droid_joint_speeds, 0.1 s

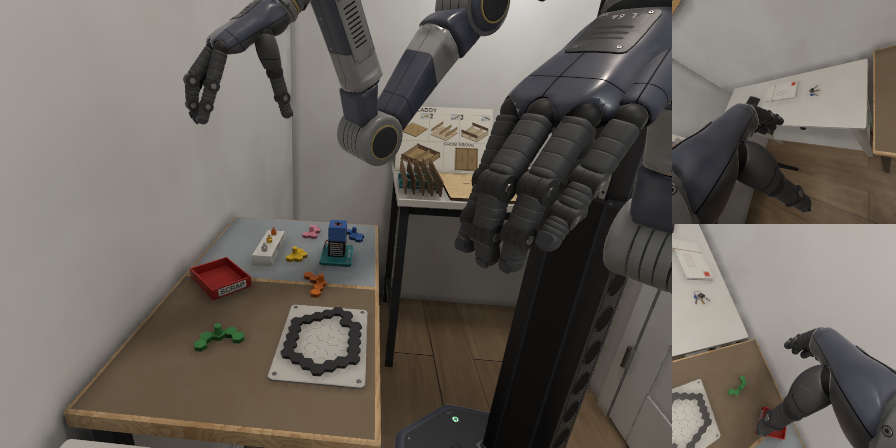R joints 4 46 -9 103 4 -112 8, 533 -172 373, 0 0 -100, 100 0 0, 96, tips 15 -12 123, 21 106 124, 4 106 125, -13 107 122, -28 104 102. L joints 4 33 -3 120 2 -115 0, 462 203 339, 0 0 -100, -100 0 0, 96, tips 15 12 123, 21 -106 124, 4 -106 125, -13 -107 122, -28 -104 102. Torso joints 736. Base. Camera 718 345 443, -50 -77 -39, -85 53 3

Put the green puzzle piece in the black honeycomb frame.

[-0.04, -0.01, 0.04, -0.01, -0.03, 0.01, -0.02, 0.00, 0.000, 0.000, 0.000, 0.000, 0.000, 0.000, 0.000, 0.000, 0.000, 0.000, 0.000, 0.000, 0.000, 0.000, 0.000, 0.02, -0.04, 0.00, -0.01, 0.01, 0.05, -0.01, 0.00, 0.000, 0.000, 0.000, 0.000, 0.000, 0.000, 0.000, 0.000, 0.000, 0.000, 0.000, 0.000, 0.000, 0.000, 0.000, 0.019, 0.000, 0.000, 0.00]
